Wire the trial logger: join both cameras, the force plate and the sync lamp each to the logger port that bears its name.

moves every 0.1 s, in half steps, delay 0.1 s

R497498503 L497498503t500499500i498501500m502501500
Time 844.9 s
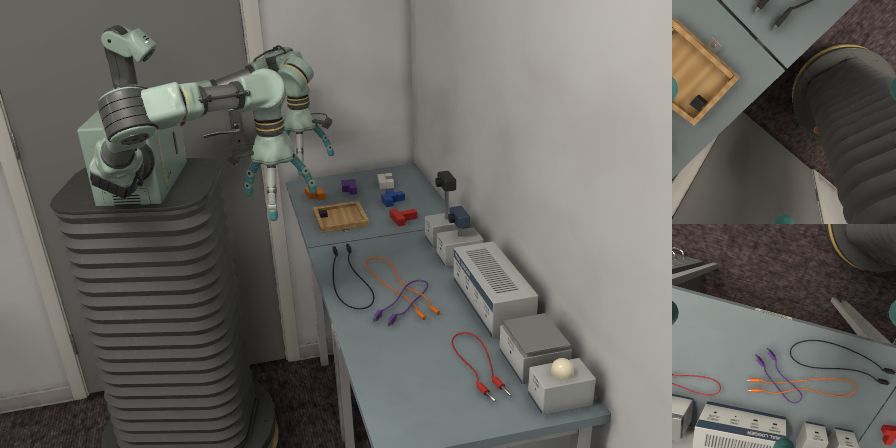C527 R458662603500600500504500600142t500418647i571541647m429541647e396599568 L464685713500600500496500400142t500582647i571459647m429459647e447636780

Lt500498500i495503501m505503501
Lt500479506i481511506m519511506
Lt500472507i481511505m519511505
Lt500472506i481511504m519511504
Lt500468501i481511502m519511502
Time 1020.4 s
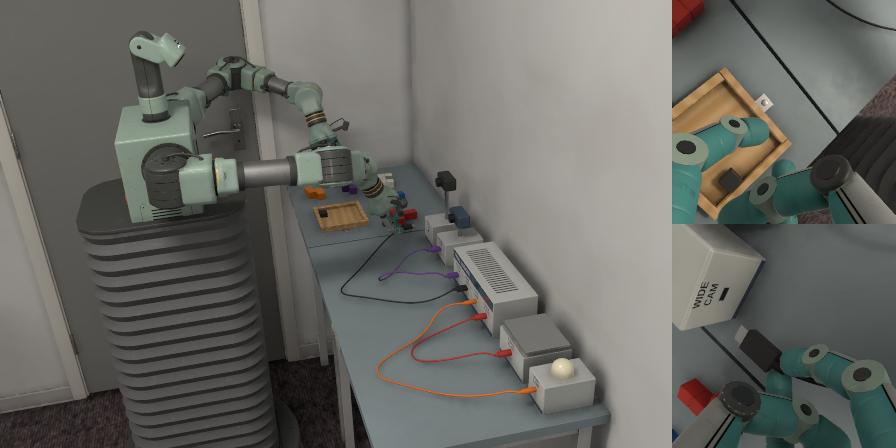C527 R530741707545588514414547481014t500528601i509501644m492501644e483661639 L481709752524587457513453413031t500471602i518490647m482489646e401645805

R517514499496504498500 L473466594492448525500
L479474568493462516500
R500500497 L488484539
L496492517498490504500
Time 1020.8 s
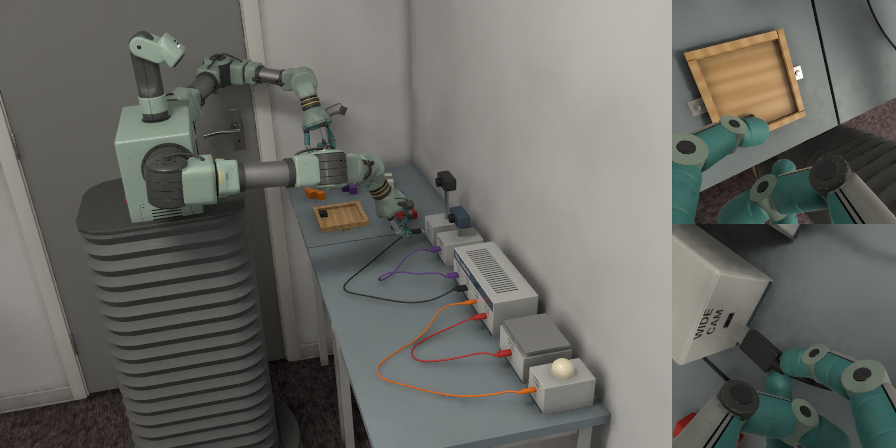C527 R534744708546588510413547482014t500528601i509501644m492501644e482664641 L477704767524588459543453423031t500471602i518490647m482489646e394645807

L500496503501498502500
hold
hold
hold
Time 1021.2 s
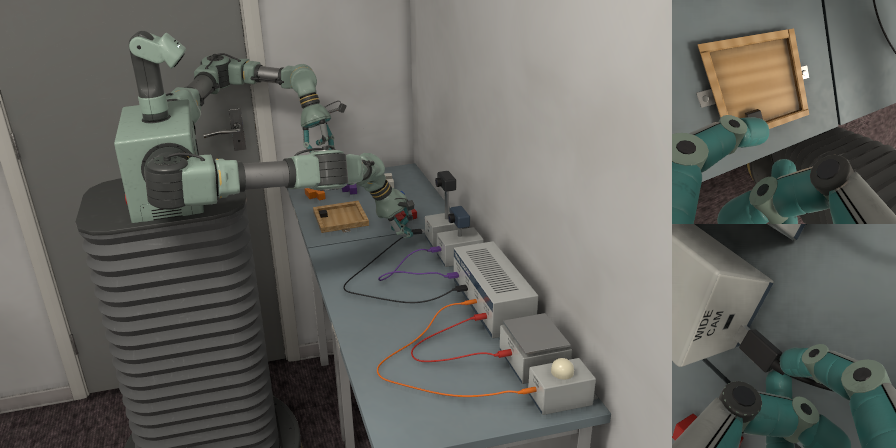C527 R534744708546588510413547482014t500528601i509501644m492501644e482664642 L476704770524588460547453425030t500471602i518490647m482489646e393645807

hold
hold
R497496497
hold
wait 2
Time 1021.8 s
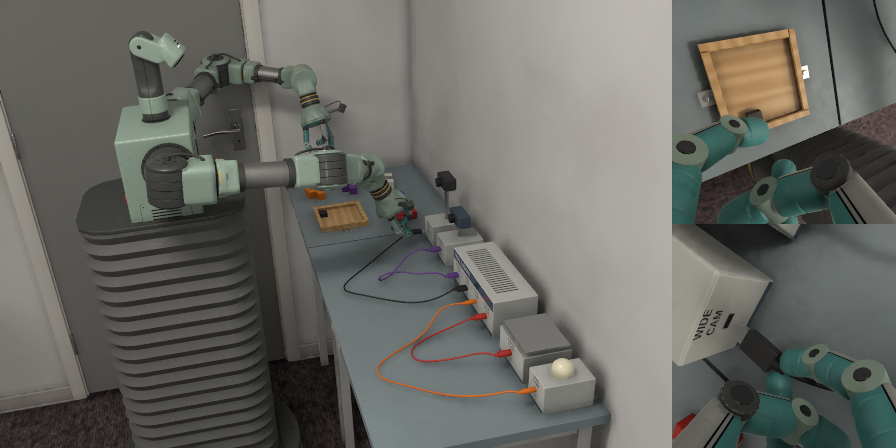C527 R534744708546588510413547482014t500528601i509501644m492501644e482664642 L476704770524588460546453425031t500471602i518490647m482489646e393645807

hold
hold
R503500497499498496500
R510504499499496493500
R511504501501496492500
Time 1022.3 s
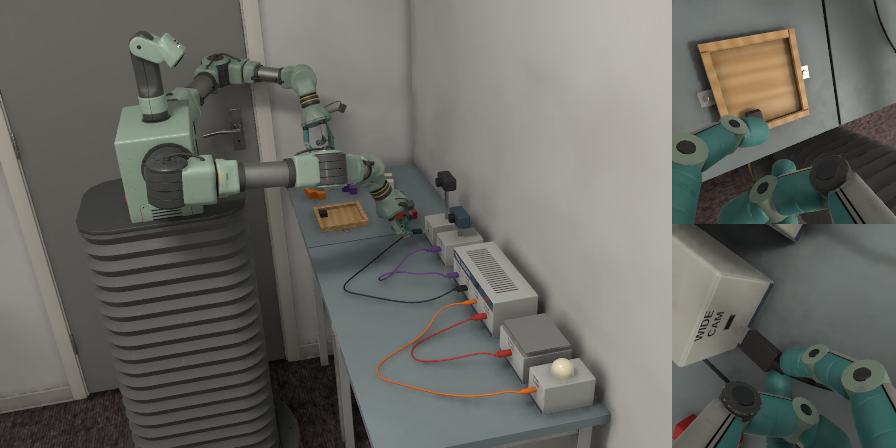C527 R535744708547588510414548482014t500528601i509501644m492501644e482664642 L476704770524588460546453425031t500471602i518490647m482489646e393645807

R510502499
R507498499
R509496498
R510494499
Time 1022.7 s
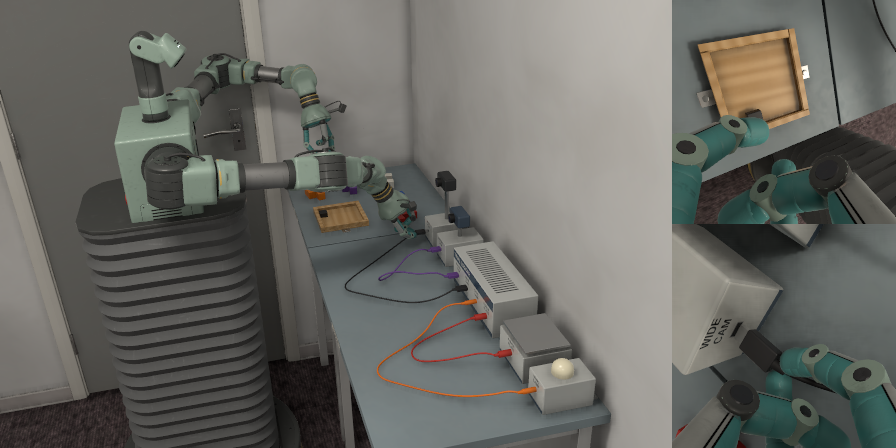C527 R537745708549586510416550481014t500528601i509501644m492501644e481666642 L476704770524588460546453425030t500471602i518490647m482489646e393645807

R513494500
R516492500
R520490502500500500500
R523490502
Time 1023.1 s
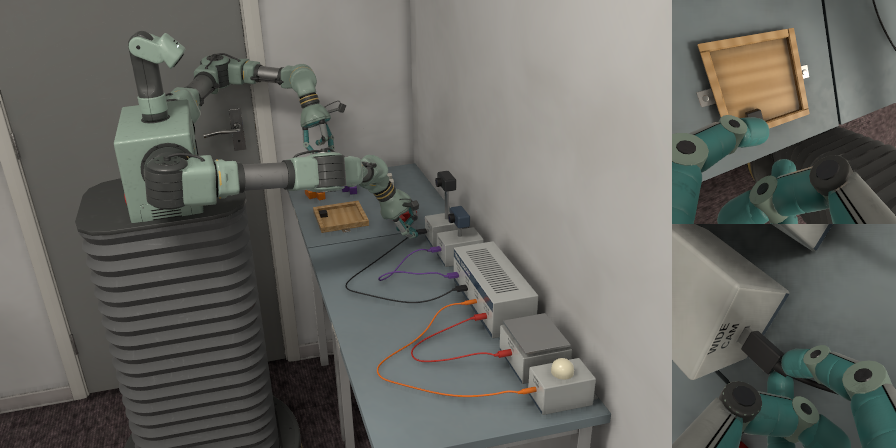C527 R538745709549587510416550481015t500528601i508503645m492503644e481666643 L476704770524588460546453425031t500471602i518490647m482489646e393645807

R524492501
R526492499
R527492498
R521494497t500500501
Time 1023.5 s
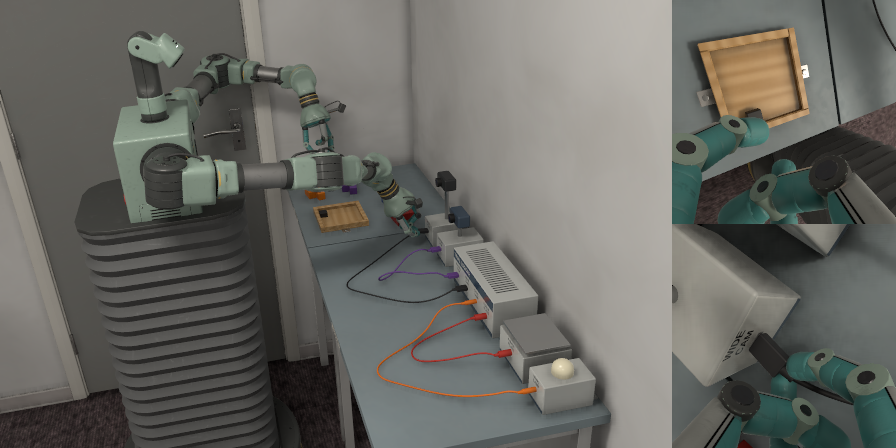C527 R541744710548587510415549480017t500528601i508507645m491506645e480667646 L476704770524588460546453425031t500471602i518490647m482489646e393645807

Rt500500502
Ri486489491m514490491
L499498498
Rt500500498
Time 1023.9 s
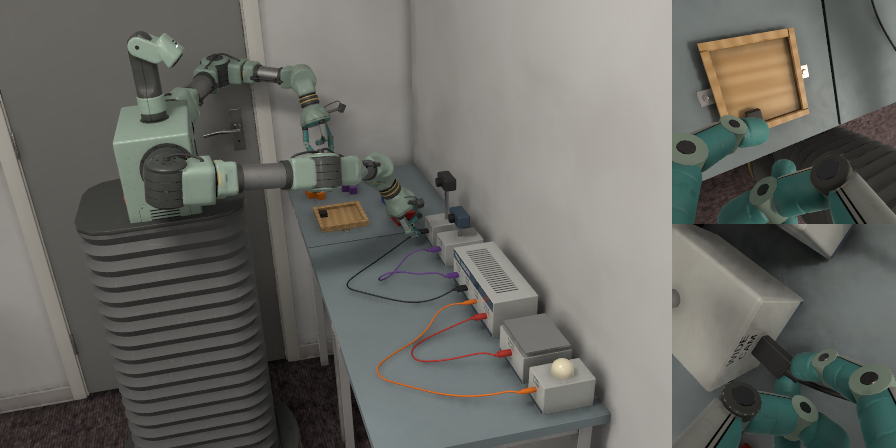C527 R541744710548587510415549480019t500528603i508509646m492508645e479668647 L476704770524588460546453425031t500471602i518490647m482489646e393645807

Ri485490491m514491491
hold
hold
R503496495
R491500492
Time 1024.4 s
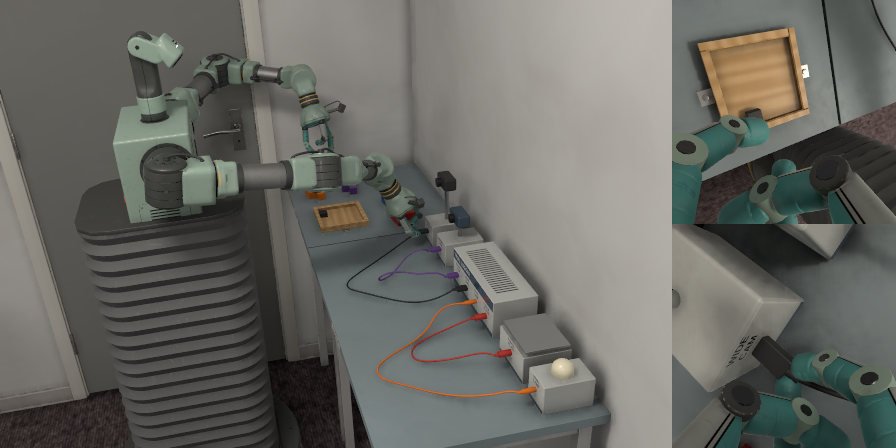C527 R542744710548587510415549480019t500528600i508509646m492508645e479668647 L476704770524588460546453425031t500471602i518490647m482489646e393645807

R485502492
R482502491
R485498492
Rt500500502i486496492m515497492
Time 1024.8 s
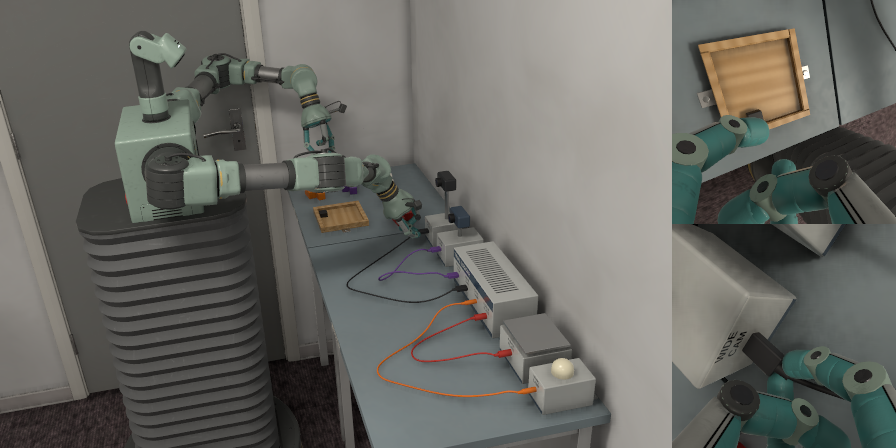C527 R540745709549587510416550481014t500528601i508502644m491501644e481667644 L477704770524588460547453425030t500471602i518490647m482489646e393645807

R490496495t500499500i486499493m515499493
Rt500499499
Rm515500493
hold
Ri508505499m492504499
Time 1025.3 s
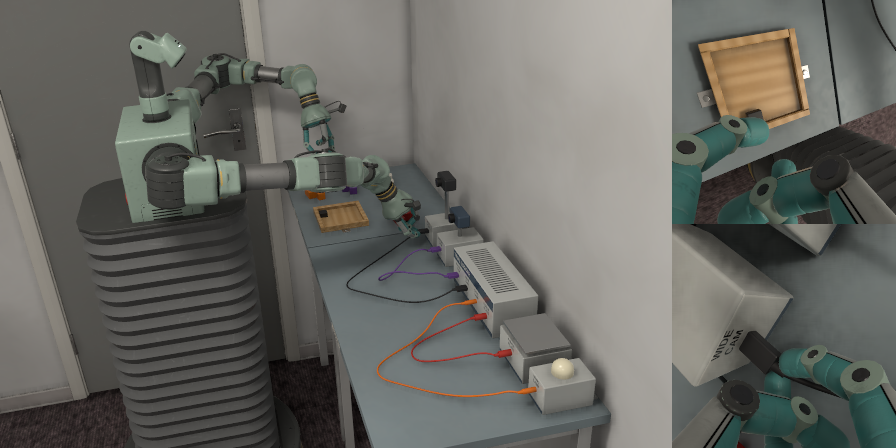C527 R539745709549586510416550481014t500527600i508501644m491500644e481666644 L476704770524588460546453425031t500471602i518490647m482489646e393645807

Rt500501501
Rm492505499
Rt500501502i511507502m491507501
Ri506505503m495506503
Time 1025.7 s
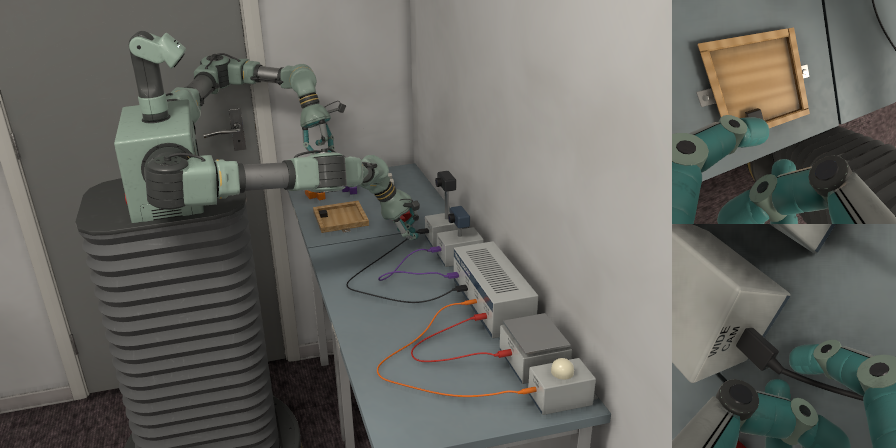C527 R539745708549587510416550481025t500528601i515505643m484504643e481666643 L476704770524588460546453425031t500471602i518490647m482489646e393645807

R499498498i503504503m498505503
Rt500500499i499502502m501502503
Rt500499498m502501501
hold
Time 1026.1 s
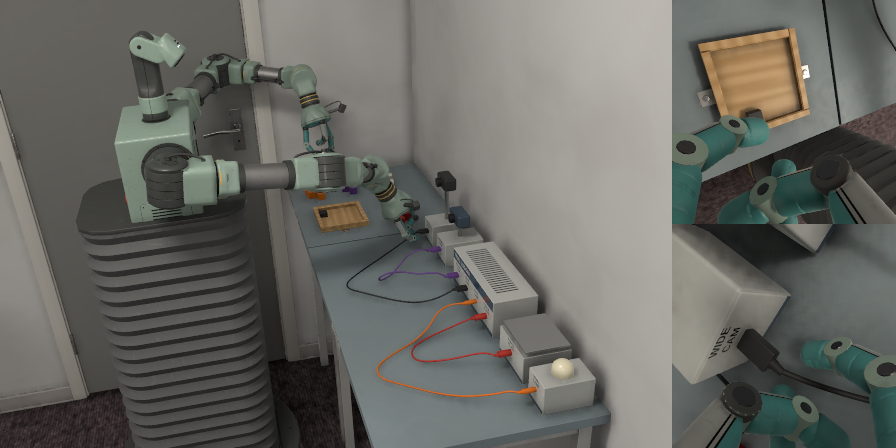C527 R539745709549587510416550481032t500528602i519510647m480510646e481666644 L476704770524588460547453425030t500471602i518490647m482489646e393645807

hold
hold
R488480495t500500501
R475462492t500501501
R451436486t500501502
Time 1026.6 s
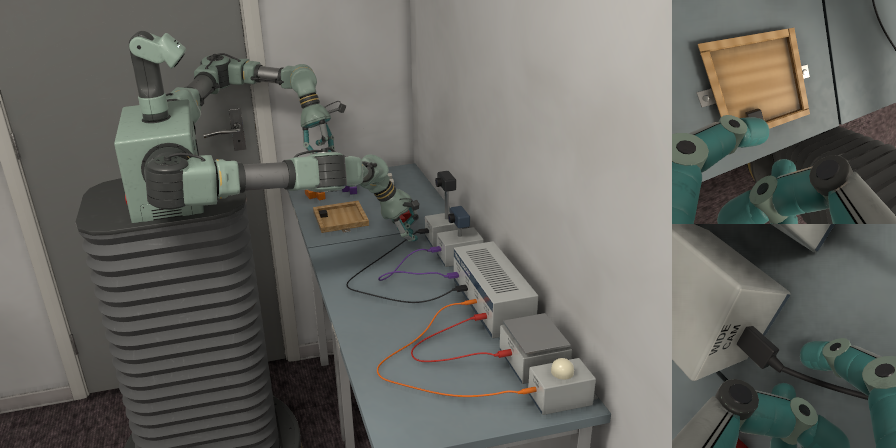C527 R537743708549586511416550481031t500528601i519511647m481510647e482664642 L476704770524588460546453425031t500471602i518490647m482489646e393645807

R423422481
R396414476500500503500
R375416470
R365418468500502506500
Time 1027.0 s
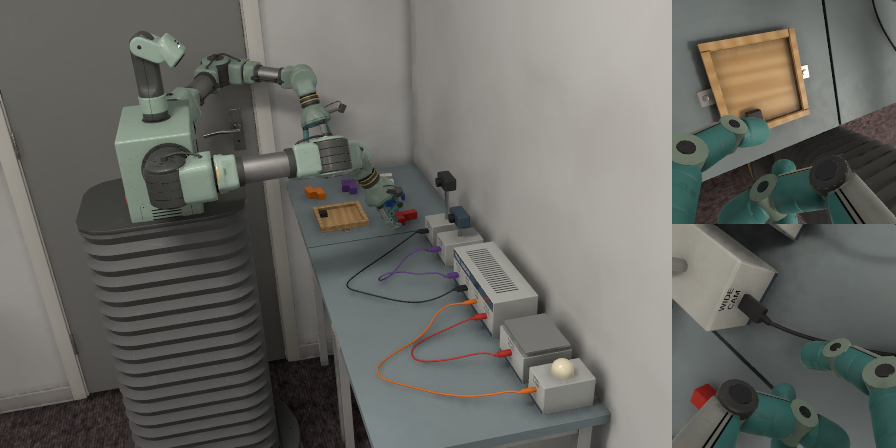C527 R525731706549587511416550481032t500529602i519510647m481510646e484654637 L476704770524588460546453425030t500471602i518490647m482489646e393645807

R371424468
R407446477
hold
R482490494
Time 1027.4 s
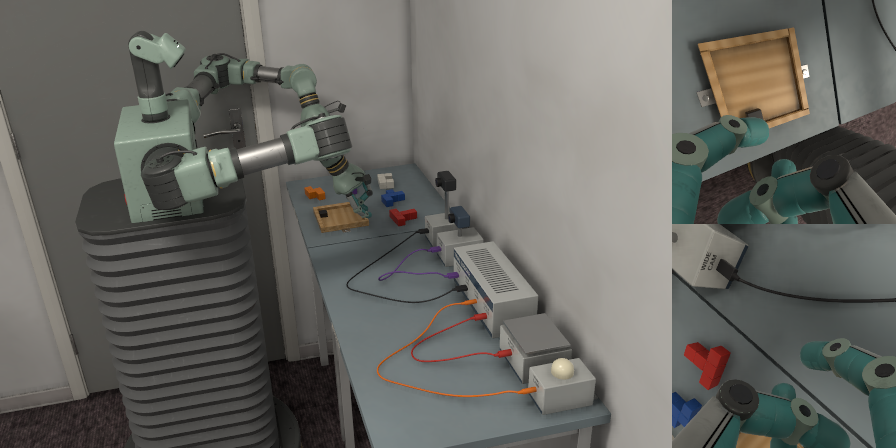C527 R505720701548587511415549481031t500529603i519511647m481510646e484639631 L476704770524588460546453425031t500471602i518490647m482489646e393645807

hold
hold
hold
R457474489498502501500t500470535i501501500m499501500
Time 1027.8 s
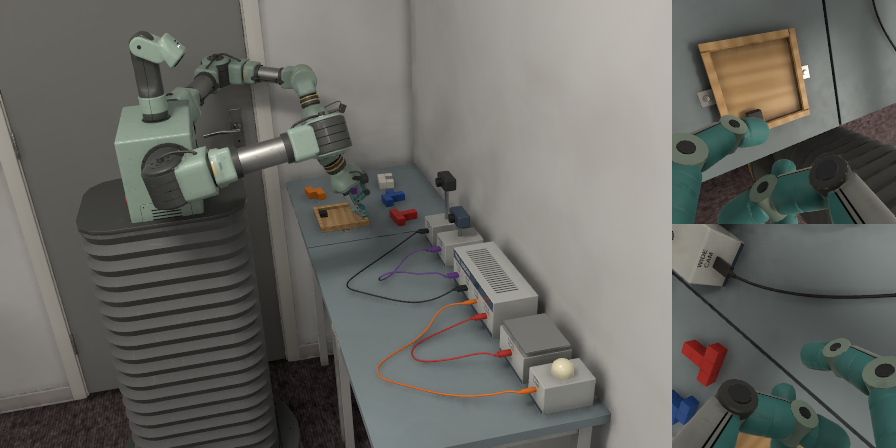C527 R505720701547588510414548481032t500529602i519511647m481510646e484639631 L476704770524588460546453425031t500471602i518490647m482489646e393645807

R420454484500504503500t500449542i509505500m491505500
R411448482t500442534i516509500m484510500
R429458484t500451514i521512500m479513500
R460476490t500461505i524514500m476514500
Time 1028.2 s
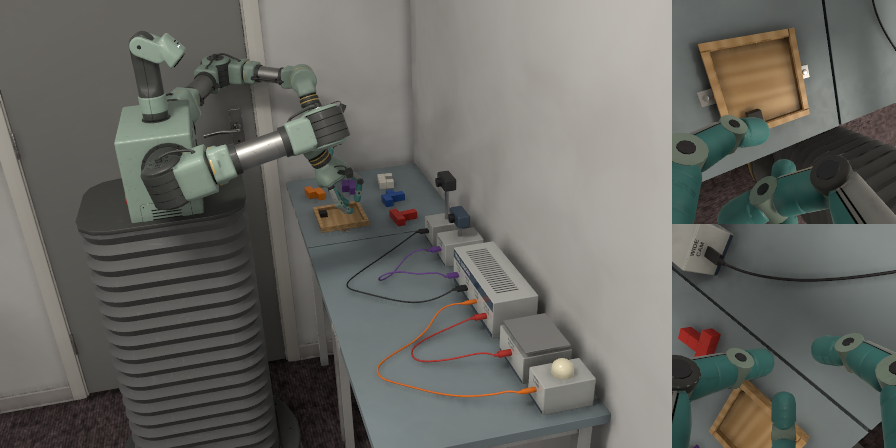C527 R493713699546588509414547483044t500476644i529516647m471517647e483634631 L476704770524588460546453425030t500471602i518490647m482489646e393645807

Rt500466502i524514500m476514500
R495496497t500469500i525514500m475514500
Rt500472499i524514499m476514499
Rt500480499
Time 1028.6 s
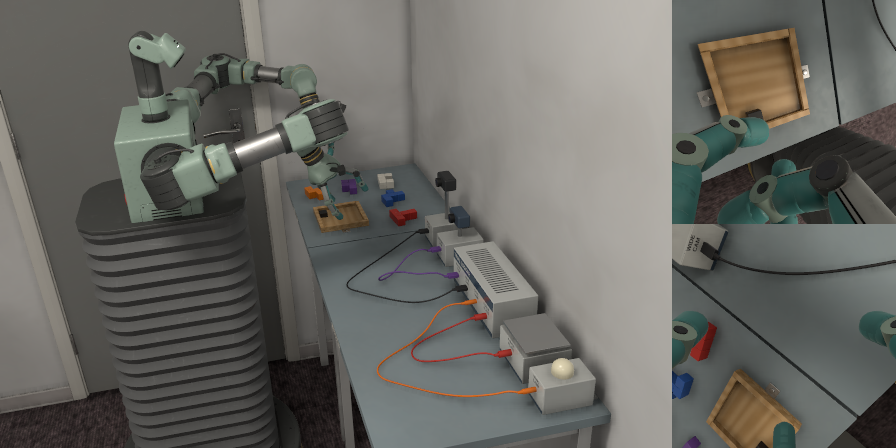C527 R490711699546588509413547483119t500432648i558533648m442534648e483632632 L476704770524588460547453425031t500471602i518490647m482489646e393645807

Rt500491499
Rt500498500
hold
hold
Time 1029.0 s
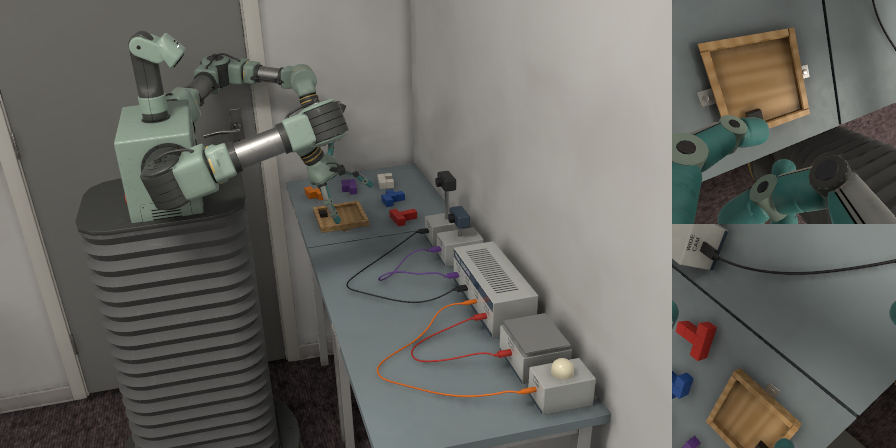C527 R490711699546588509413547483142t500418647i571541646m429541646e483631632 L476704770524588460546453425030t500471602i518490647m482489646e393645807

hold
hold
hold
hold
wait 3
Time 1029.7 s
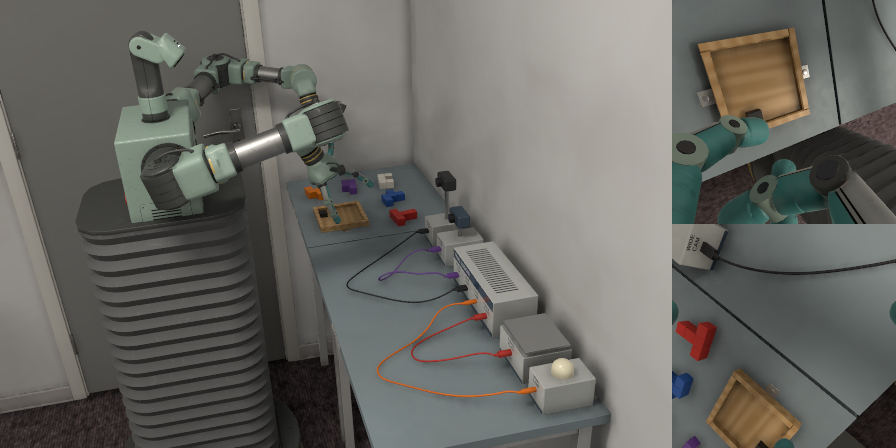C527 R490711699546588509413547483142t500418647i571541646m429541646e483631632 L476704770524588460546453425031t500471602i518490647m482489646e393645807

hold
hold
hold
hold
hold
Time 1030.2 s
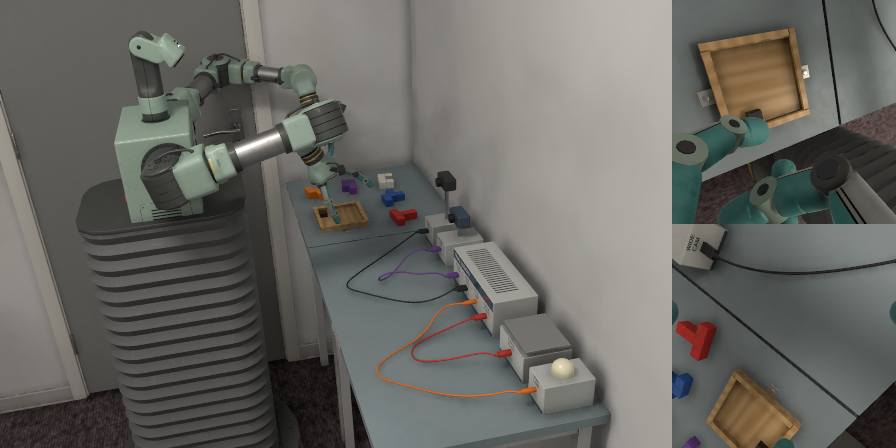C527 R490711699546588509413547483142t500418647i571541646m429541646e483631632 L476704770524588460546453425031t500471602i518490647m482489646e393645807

done
